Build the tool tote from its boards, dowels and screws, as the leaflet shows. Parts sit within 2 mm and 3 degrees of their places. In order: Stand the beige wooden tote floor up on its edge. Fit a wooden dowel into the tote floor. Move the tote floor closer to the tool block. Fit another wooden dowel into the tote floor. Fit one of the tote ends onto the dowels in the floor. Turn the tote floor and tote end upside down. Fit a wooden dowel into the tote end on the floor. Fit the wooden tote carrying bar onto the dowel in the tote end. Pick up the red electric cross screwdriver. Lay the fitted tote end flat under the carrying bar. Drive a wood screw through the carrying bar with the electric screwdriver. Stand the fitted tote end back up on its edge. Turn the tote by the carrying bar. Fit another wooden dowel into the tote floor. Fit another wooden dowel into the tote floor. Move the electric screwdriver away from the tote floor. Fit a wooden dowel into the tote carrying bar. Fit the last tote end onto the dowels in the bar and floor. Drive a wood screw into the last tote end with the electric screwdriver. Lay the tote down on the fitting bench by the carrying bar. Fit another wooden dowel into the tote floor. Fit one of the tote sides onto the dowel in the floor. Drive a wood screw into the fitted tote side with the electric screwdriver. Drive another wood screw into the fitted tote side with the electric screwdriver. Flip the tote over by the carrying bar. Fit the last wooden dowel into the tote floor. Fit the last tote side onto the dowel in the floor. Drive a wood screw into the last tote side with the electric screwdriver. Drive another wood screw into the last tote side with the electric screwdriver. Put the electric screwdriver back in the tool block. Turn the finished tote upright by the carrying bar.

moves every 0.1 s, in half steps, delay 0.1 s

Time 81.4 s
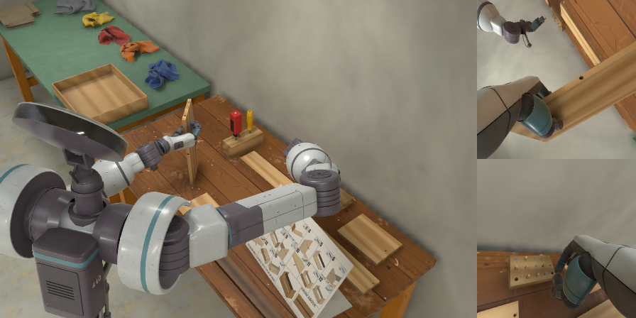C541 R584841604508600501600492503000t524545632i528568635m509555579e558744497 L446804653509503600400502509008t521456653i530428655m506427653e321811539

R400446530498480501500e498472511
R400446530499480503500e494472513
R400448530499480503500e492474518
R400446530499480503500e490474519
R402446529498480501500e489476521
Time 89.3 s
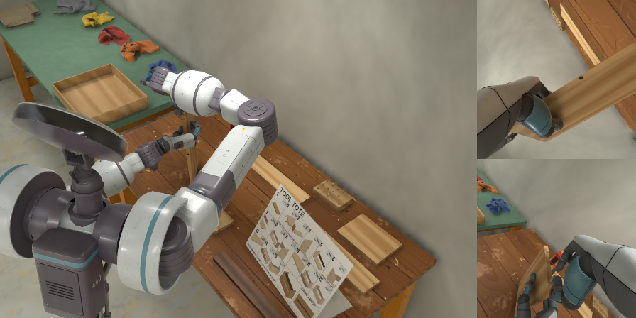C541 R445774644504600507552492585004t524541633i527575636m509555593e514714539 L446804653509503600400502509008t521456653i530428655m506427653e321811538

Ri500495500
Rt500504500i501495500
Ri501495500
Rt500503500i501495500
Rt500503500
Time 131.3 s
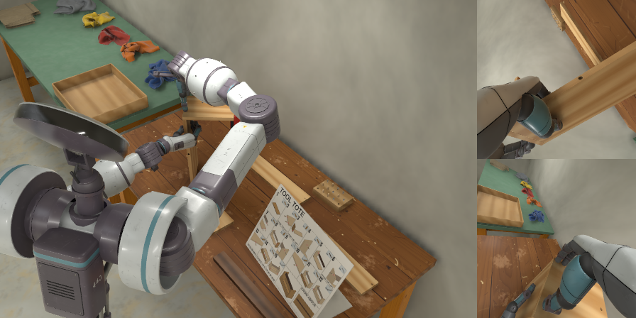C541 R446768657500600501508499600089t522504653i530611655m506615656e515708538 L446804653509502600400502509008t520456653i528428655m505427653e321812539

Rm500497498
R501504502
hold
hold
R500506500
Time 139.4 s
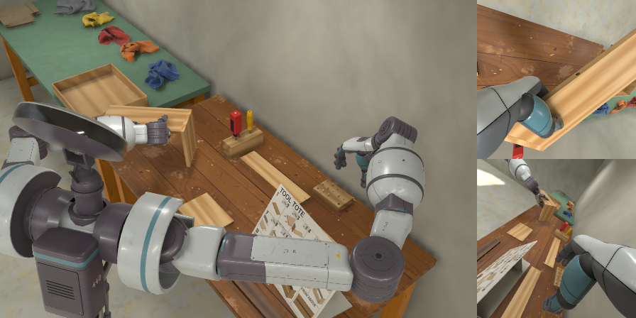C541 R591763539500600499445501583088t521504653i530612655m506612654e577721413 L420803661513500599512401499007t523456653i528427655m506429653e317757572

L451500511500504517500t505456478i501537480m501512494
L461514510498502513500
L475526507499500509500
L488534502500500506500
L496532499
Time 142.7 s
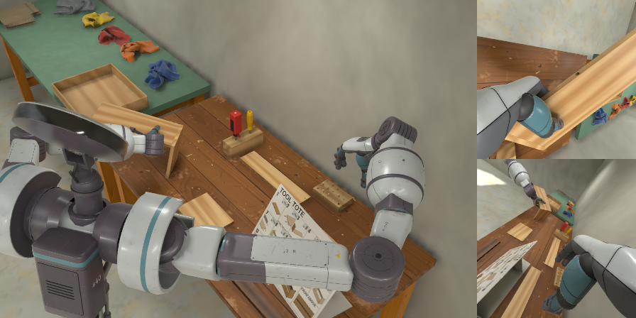C541 R591763538500600499445501583088t521504653i530612655m506612654e576721413 L410819664514505599536407500008t523456653i530427655m506429653e317759571

L500504500
hold
hold
hold
L508500499499500504500
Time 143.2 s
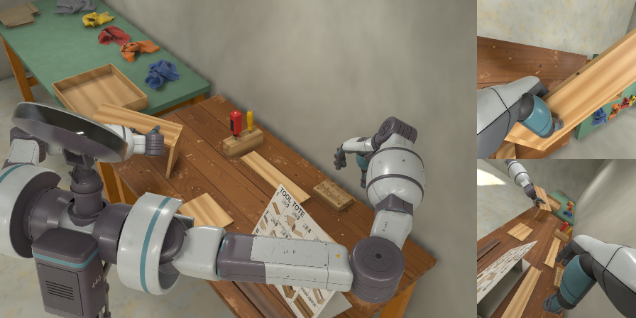C541 R591763538500600499445501583088t521504653i530612655m506612654e576721413 L410819664514505599536407499008t523456653i530427655m506429653e317759571

L516498496501500508500
L526496495502498512500
L530498495504498516500
L538496493502500518500t500457478
L538498493502500518500
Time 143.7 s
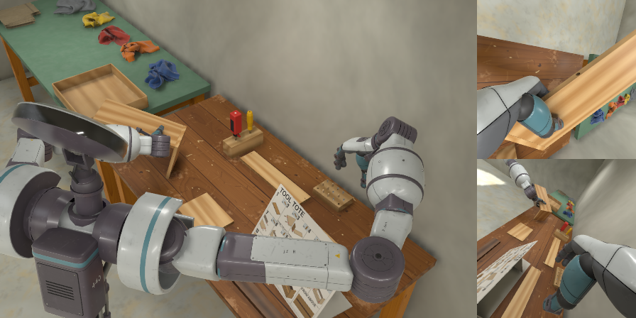C541 R591763538500600499445501583088t521504653i530612655m506612654e576721413 L414818663513504599543410498008t523456653i530427655m506429653e322759573

L540498494502498518500
L538500493503498520500
L540502492503500520500
L540502494502500518500
L540504492502498518500
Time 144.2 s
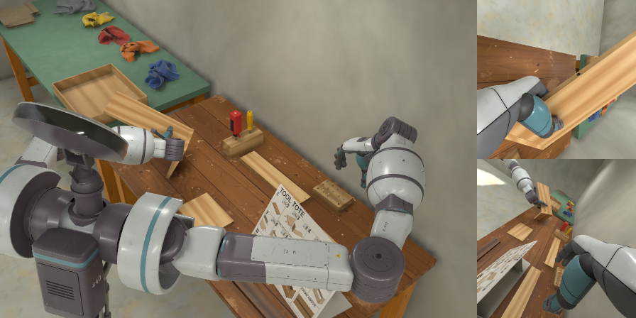C541 R591763538500600499445501583088t521504653i530612655m506612654e576721413 L424818662513504599557418496008t522456653i530427655m506429653e334760576

L538504493503498520500
L538506493503500520500
L538508493502500518500
L536508493502498518500
L536510493504498518500
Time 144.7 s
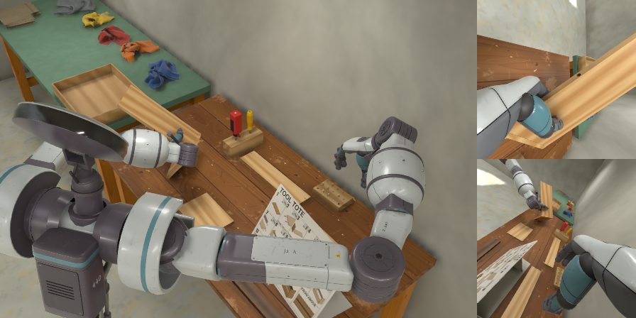C541 R591763538500600499445501583088t521504653i530612655m506612654e576721413 L435820660512503599570429494008t522456653i530428655m506428653e351762578

L536510493504500518500
L536512493502500518500
L534512494503500520500
L534514494503500520500
L534516494502500518500e557506494
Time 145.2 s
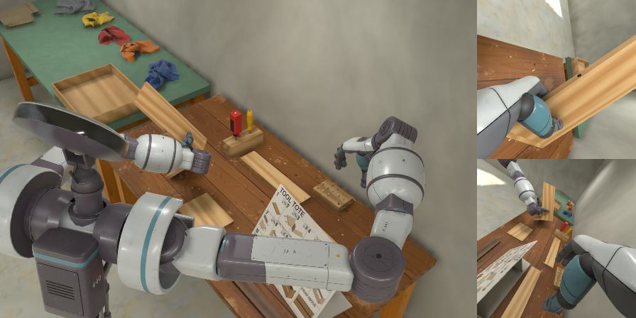C541 R591763538500600499445501583088t521504653i530612655m506612654e576721413 L443822658512502599580440492008t521456653i530428655m506428653e362763577

L534516494504498518500e557508494
L532516495504498518500e556512490
L531518493502500518500e553514487
L532514495502500518500e554512485
L532516495504500518500e555514482
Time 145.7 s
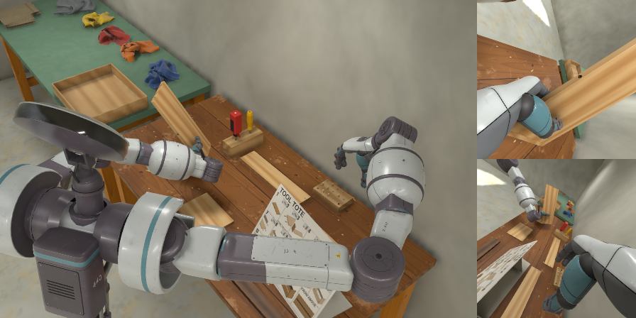C541 R591762539500600500445501583088t521504653i530612655m506612654e577722413 L451827657511501599588453491008t520456653i530428655m506427654e375766575

L531524491505500519500
L531520493503500520500
L530522493502500518500
L528524494502500518500
L525526493503500520500
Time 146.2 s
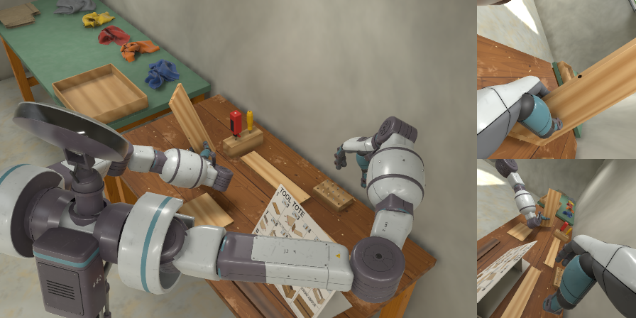C541 R591763539500600499445501583088t521504653i530612655m506612654e576721413 L459833656511500599594468490008t520456653i530428655m506427654e389771570

L525526493505500519500
L525528493504500518500
L523528494502500518500e543544459
L521526494502500516500e537546457
L517526494503500514500e536540459
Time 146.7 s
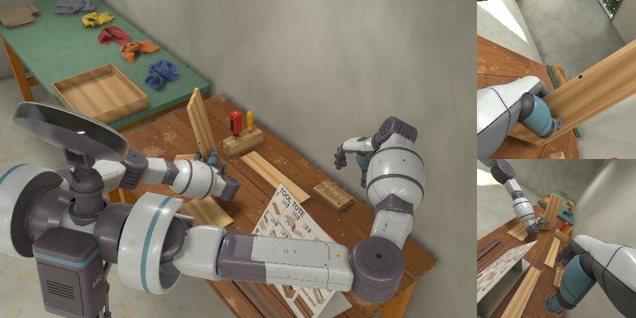C541 R591763538500600499445501583088t521504653i530612655m506612654e576721413 L465840655511499599598483489008t520456653i530428655m506427654e402779561

L515520495503500514500e538532458
L513522495503500514500e539532456
L513520495503500514500e542530453
L513520495502500512500e544528452
L511516496502502510500e540522453
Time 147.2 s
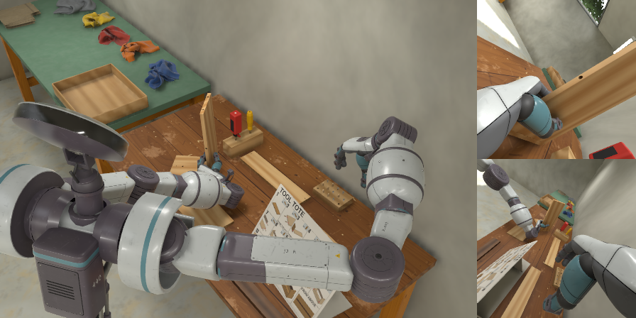C541 R591763539500600499445501583088t521504653i530612655m506612654e577721413 L469846654511499599599495489008t520456653i530428655m506427654e412788549

L508510497503500508500e534516460
Le519510476
L501502496501500502500
L499500498
hold
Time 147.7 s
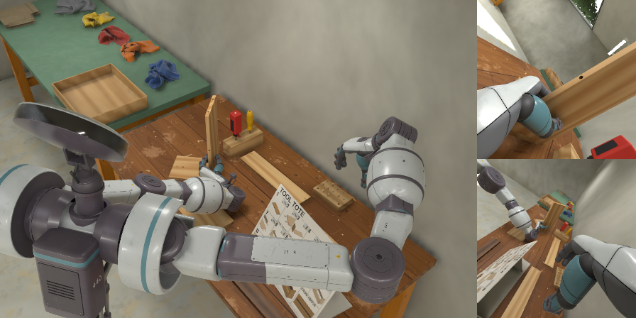C541 R591763538500600499445501583088t521504653i530612655m506612654e577722413 L471848653511498599599499489008t520456653i530428655m506427654e419791542

hold
L500498500
R500500500
hold
hold
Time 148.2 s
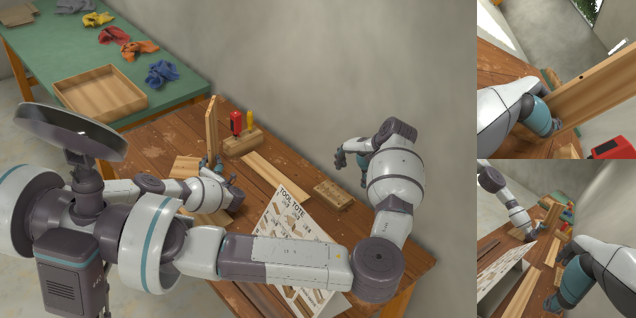C541 R591763538500600499445501583088t521504653i530612655m506612654e577722413 L471848653511498599599499489008t520456653i530428655m506427654e418791543

L500500500500500500500t503463484i499532484m501512495
Lt501484495i500514495m501505498
Lt500501500i500499500m499500500
Lm500499500
hold
Lt500500499i500500499m500499500
Lt500501500i500498500m500498500
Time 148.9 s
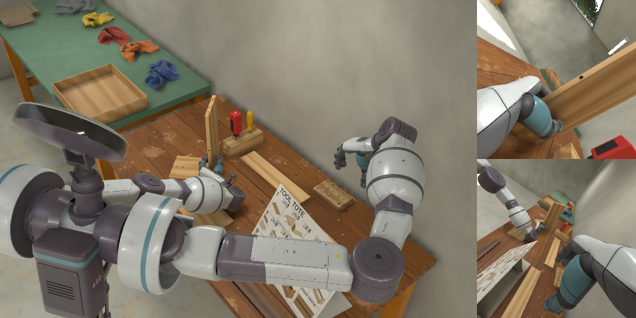C541 R591763538500600499445501583088t521504653i530612655m506612654e577722413 L471848653511498599599499489013t520459653i530426655m506425654e418791543

Lt500506500i500494500m500494500
Lt500510500i500490500m500490500
Lt501511500i500489499m500488500
Lt501509500i500491499m500491500
Li500495500
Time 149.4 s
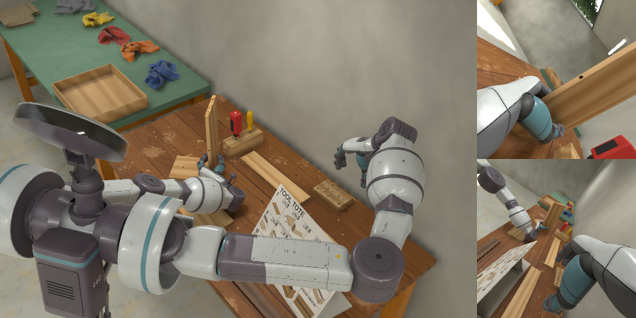C541 R591763538500600499445501583088t521504653i530612655m506612654e577722413 L471848653511498599599499489036t521470653i530414654m506412654e418791542

Lm500499500
Lm500501500
Li500501500
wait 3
Ri500501500 Lt500499500
Rt500497500i498504500m500488498
Rt500491500i496510500m500463483
Rt500486499i493514499m502450460
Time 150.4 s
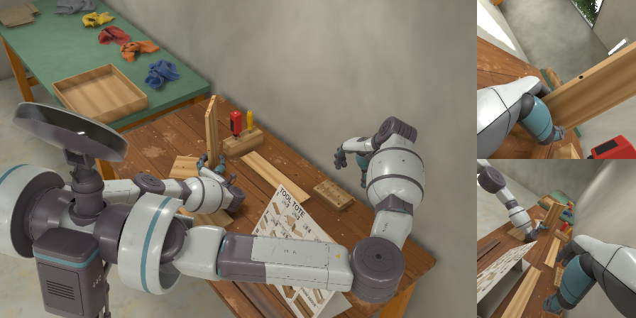C541 R591763538500600499445501583087t521502653i529615655m506606653e577722413 L471848653511498599599499489039t521472653i530412654m506412654e418791542

Rt501486499i494513498m503456446
Rm503478458
Rt500496499
Rm500498492
Rm500500497
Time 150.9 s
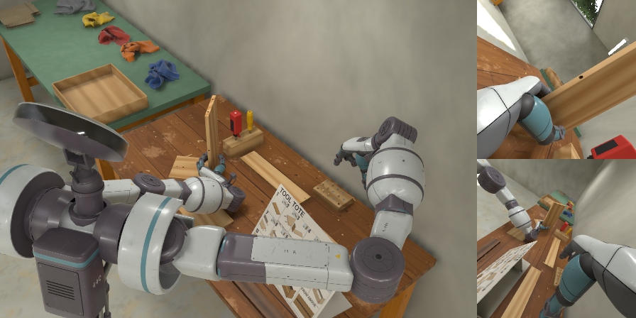C541 R591763538500600499445501583085t522487652i522630653m509555596e577722413 L471848653511498599599499489039t521472653i530412654m506412654e418791543

R502502506498502501500t500507502i500497501m500500498 L501502496499500498500
R504510524496506501500t500511502i499494502 L497504486495500493500
R511520547490512502500t500514501i499491501 L496502478491500488500
R514532574485518501500t500512500i500490501 L494500472488500483500
R516542592482522502500t500509500i500490500 L497500467486500480500e429496545
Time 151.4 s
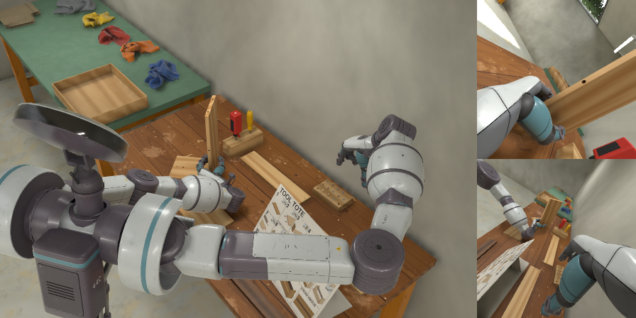C541 R592765544499600495450504586068t522499654i521621655m509555593e577720418 L470848650511502599599493489039t521471653i530412654m506412654e412791548

R521554599482528502500t500509500i500493499 L495500463485500478500e432500535
R523562598483530500500t500509499i500493499 L496500461485502476500
R521568592484532497500t500510495i500492500e491486605 L496496453482502475500
R518574589488534496500t501511487i500490496e488490602 L491498446481500471500
R516578586492534495500t502511483i501490491 L488494443479500467500
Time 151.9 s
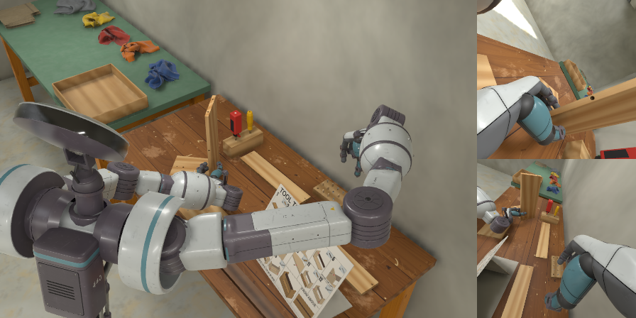C541 R597780568493598479472518594047t522514651i521607655m509555593e577715447 L469849639513514598595471491039t521471653i530412654m506412654e394790557

R516578584495534491500t502507486i502490486 L483484447483498464500
R515586577498534490500t502507491i503491484 L476480447484498463500
R515588576504534488500t500508496i502491489e483518566 L468472452488496462500
R515590571508532486500t500510498i502491494e483518557 L460458459495494462500
R511590566512532485500t499511499i501490499e484522550 L451450465498492460500
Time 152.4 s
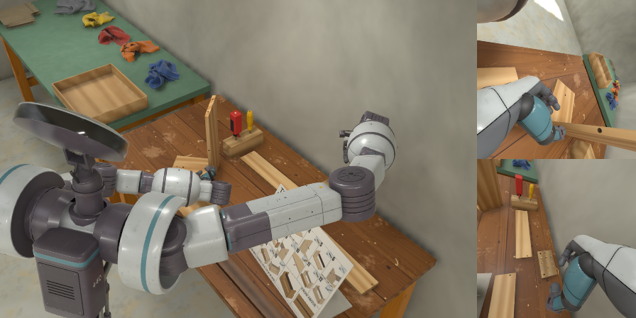C541 R601801589492597478502522598024t524528634i525590636m509555593e573717469 L463844625517522596581441499039t521471653i530412654m506412654e374792562

R510596562516530486500t500505500i501489500e486530543 L446446469501490461500
R509598559520526486500i500495500e486532537 L444440474503490461500
R508602552523524487500t501503500i501495500e486536533 L444438474503488463500
R505606543526522489500t500498499i500498499e488542530 L442442474503488463500
R503610537526518490500t501505497i502489496m500500497e489558521 L445442477503488463500
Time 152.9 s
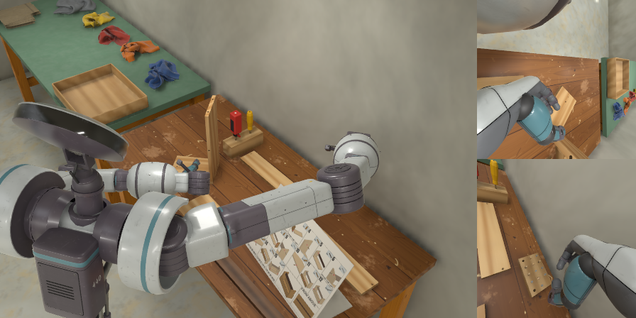C541 R603826605498600493528507596010t524536633i526579635m509554593e568725482 L449829618515517597556418505039t521471653i530412654m506412654e352794562

R502608529524512491500t500498500i500498500m500500499e486564520 L446442481503486463500
R500606517517508494500t500502501m500500501 L449448482503484461500
R499590509511504496500t499502501m500500502 L453448487501484461500
R503566503t500504499i500497499m500500501 L454454491500484464500
R502544499t501513494i502487494m500500496 L454456491500484464500
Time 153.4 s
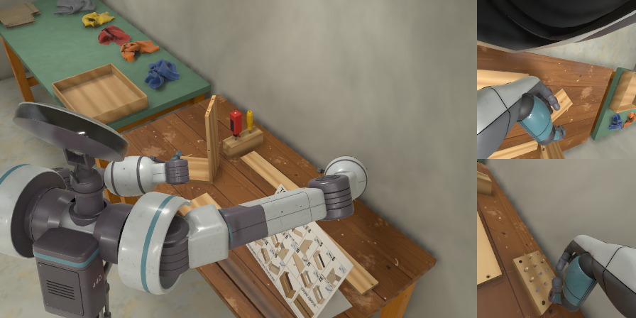C541 R604851611502600507536493593007t524538633i526576635m509554593e564740488 L436815613508512599525404510039t521471653i530413654m506412654e335795558

R502518499t500501500i500501500m499500500 L455456493500484464500
Ri499505502m500500501 L457456492500484464500
Rm500500502 L457458492500484464500
Rt500497502 L457458494498482465500
L460458495496482465500
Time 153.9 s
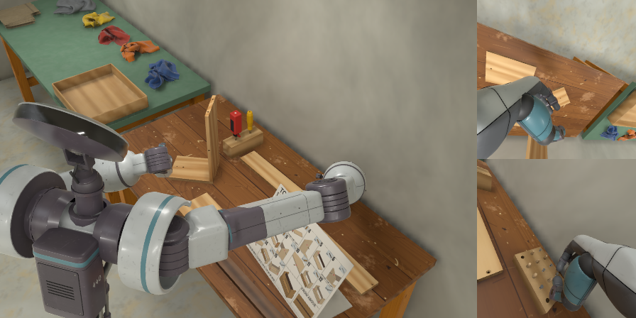C541 R604855610503600507536492593005t524540633i526576635m509554593e563744489 L424804611497513599491401512039t521471653i530413654m506412654e322797554

L461458497496482465500
L461460497496480465500
L465466498496482472500
L480480499
L494496500501498496500
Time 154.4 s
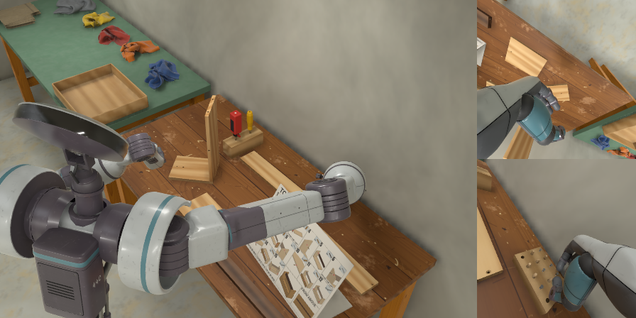C541 R604855610503600508536492593006t524539633i526577635m509554593e563744489 L414794611486520597462408513039t521471653i530413654m506412654e314798549

hold
L501500502
hold
hold
R501500502
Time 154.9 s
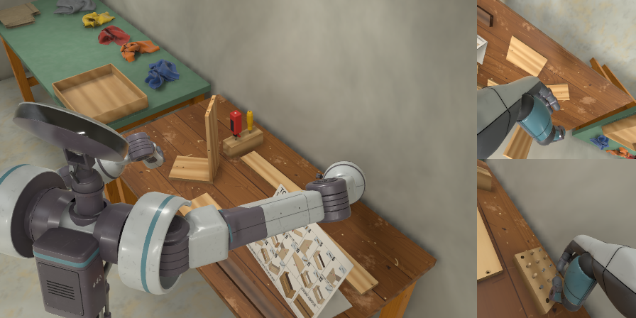C541 R604855610503600507536492593006t524539633i526577635m509554593e563744489 L414794611486519597461409512039t521471653i530413654m506412654e313798548

hold
hold
hold
hold
L485484499497492486500
L470470498494482472500
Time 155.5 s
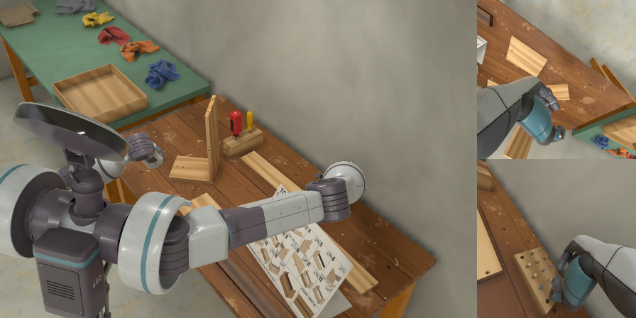C541 R604855611503600507536492593006t524539633i526577635m509554593e563745490 L414794611486519597462409512039t521471653i530413654m506412654e313798548

L459460498492478467500
L459464498492478467500
L462462501493478469500
L464464500491478469500
L465464502491478469500
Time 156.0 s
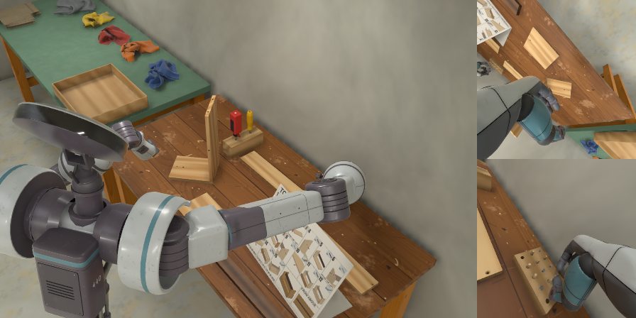C541 R604855611503600508536492593006t524539633i526577635m509554593e563745490 L404786610476531592437423509039t521471653i530413654m506412654e309800545

L463466503491476469500e499514485
L465468502490476472500
L465468502490474472500
L465470504490474472500
R500500500 L465470504490474472500
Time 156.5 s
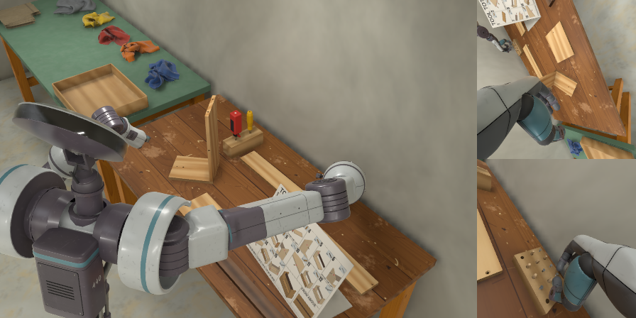C541 R604855611503600508536492593006t524539633i526577635m509554593e563745490 L395778610468547583418443500039t521471653i530413654m506412654e309802542

L465470504488474472500
L466470506488474472500
L467474508488474472500e489488506
L469474507486474473500e461464510
L467474508487474475500e443448512
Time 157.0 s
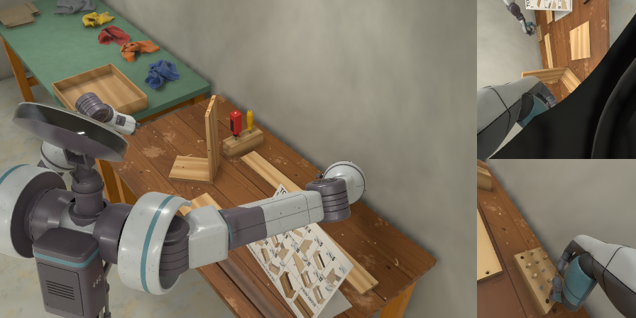C541 R604855611503600507536492593006t524539633i526577635m509554593e563745489 L386772611465564569408465485039t521471653i530413654m506412654e310803542

L467476508487474475500e440444509
L469480509484474474500e440446505
L470476511484474474500e459460504
L470478511484474474500e473474501
L472486512484474474500e470476498
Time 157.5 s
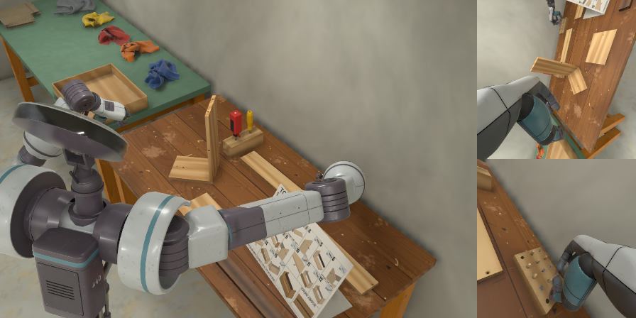C541 R604854611503600508536492593006t524539634i526577635m509554593e563744489 L378766612467579551407482467039t521471653i530413654m506412654e297790544

L474484516485472476500e477478500
L473484518483472476500e476474498
L477492519483474476500e475474496
L477494523483472476500e485484499
L482496526483472476500
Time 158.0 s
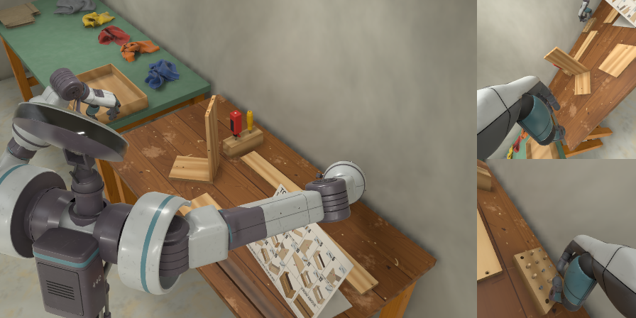C541 R604855611503600507536492593006t524539634i526577635m509554593e563745490 L372763615475592530415495447039t521471653i530413654m506412654e290784544

L485500529481474477500
L486500531482474479500
L483502530482474479500e501496502
L482502528484474480500e482482498
L484502525485476482500e484484497
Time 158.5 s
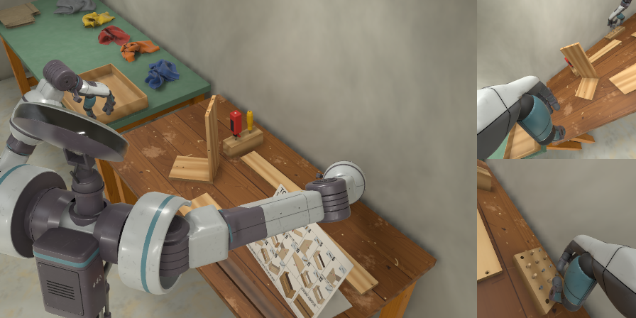C541 R604855611503600507536492593006t524539634i526577635m509554593e563745489 L368763622490599510430500429039t521471653i530413654m506412654e292785545

L489502517489484487500
L494500513492490490500
L498502507496494495500
hold
hold
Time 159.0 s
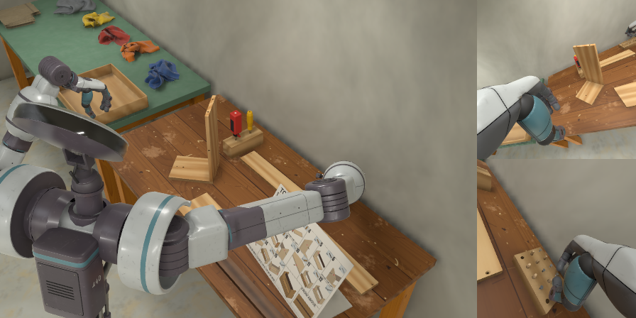C541 R604855611503600507536492593006t524539634i526577635m509554593e563745490 L366763626500600499441499420039t521471653i530413654m506412654e291783545

hold
R498514501
R497528503 L500500500
R497538503
R501534502
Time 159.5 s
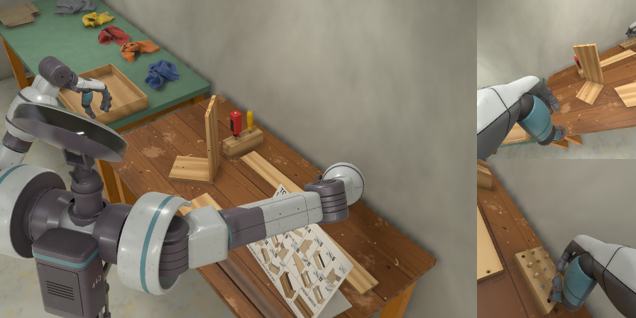C541 R603858611503600507536492593006t524539634i526577635m509554593e562747490 L366763625500600499441499419039t521471653i530413654m506412654e291783545

R502530499
R499524498
R500514500
R500506500
hold
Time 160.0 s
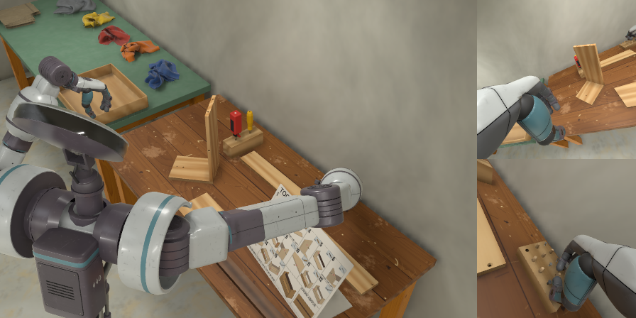C541 R603864611502600507536492593005t524540633i526577635m509554593e560753492 L366763625500600500441500420039t521471653i530413654m506412654e291783545

hold
hold
hold
hold
R501502502e498492507
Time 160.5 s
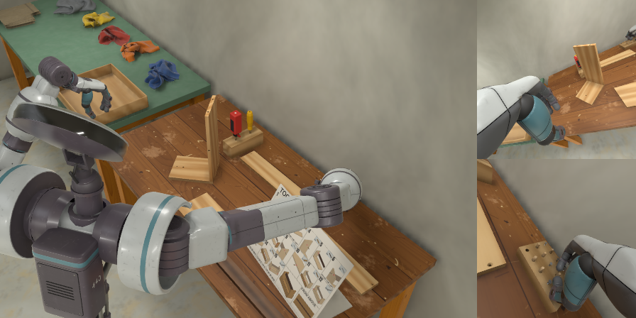C541 R603864611503600507536492593005t524540633i526577635m509554593e560753492 L366763625500600499441499420039t521471653i530413654m506412654e291783545

Rt500502501i500498500e500492506
Rt500505501i500495500
R502502499t500506500
Ri500495500
Rt500503500i500495500
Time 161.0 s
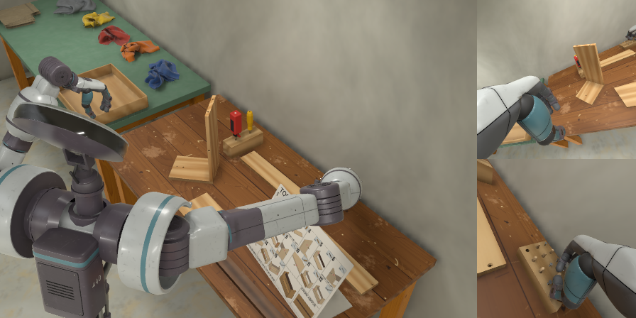C541 R603864611503600507536492593000t524544633i527573635m509554593e560751492 L366763625500600499441499420039t521471653i530413654m506412654e291783545

Rt500498500i501495500
Rt500499499i500499499
Rt501502498i501498498m500500497
Rt501505497i501497497m500499496
Rt501505498
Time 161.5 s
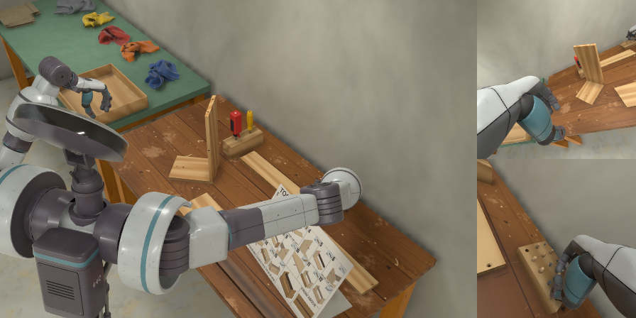C541 R603864611503600507536492593000t524544633i527570635m509554592e560752492 L366763626500600499441499420039t521471653i530413654m506412654e291783545

Rt501505499i500496499m500500496
Rt501503500i500498500m500500496
Rt500501500i500499500m500500496
Rm500500496
Rm500501497
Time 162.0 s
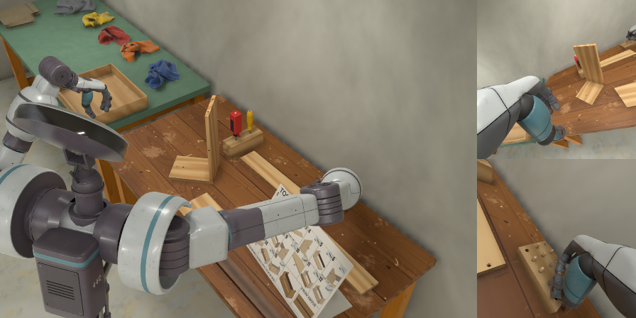C541 R604864611503600508536492593000t524546633i527570635m509554586e560752492 L366763625500600499441500420039t521471653i530413654m506412654e291783545

Rt500502499
hold
R500502500
hold
hold
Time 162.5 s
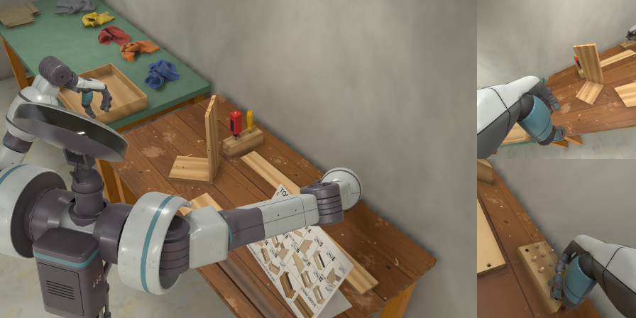C541 R604864611503600507536492593000t524545633i527570635m509555583e560752493 L366763625500600499441499420039t521471653i530413654m506412654e291783545

hold
L500500500
hold
hold
hold
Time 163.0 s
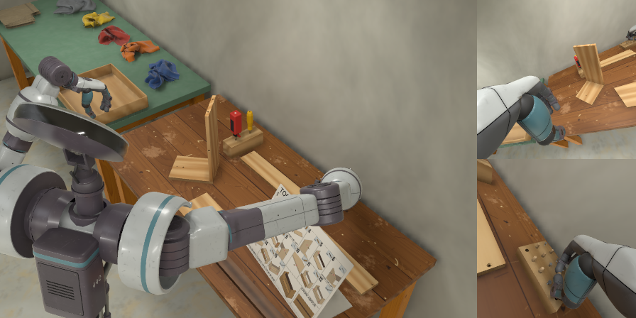C541 R604864611503600507536492593000t524546632i527570635m509555583e560752493 L366763625500600499441499420039t521471653i530413654m506412654e291783545

hold
hold
hold
hold
hold
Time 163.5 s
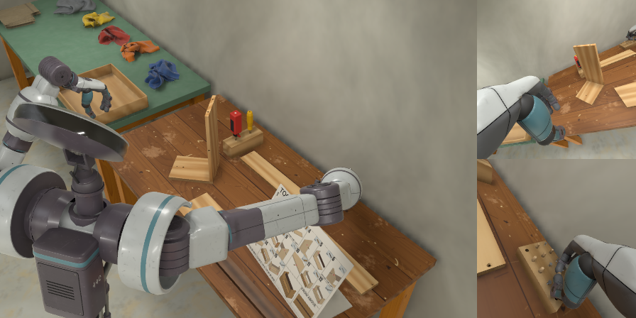C541 R604864611503600507536492593000t524546632i527570635m509555583e560752492 L366763625500600499441499420039t521471653i530413654m506412654e291783545

hold
hold
hold
R500492500 L487500505500506500500
R499482498 L472500510500512500500
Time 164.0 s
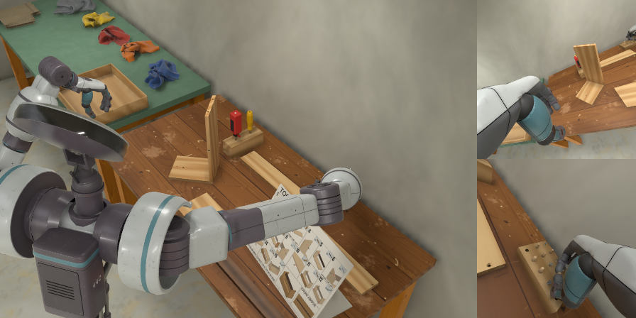C541 R604864611503600507536492593000t524546632i527570635m509555583e560752492 L366763625500600499441499420039t521471653i530413654m506412654e291783545

R500472500 L452498515500518500500
R498466501 L436500517500524500500
R498462501 L420500521502530499500
R496454499 L415500523500534500500
R474446492e523454470 L408498516500534500500
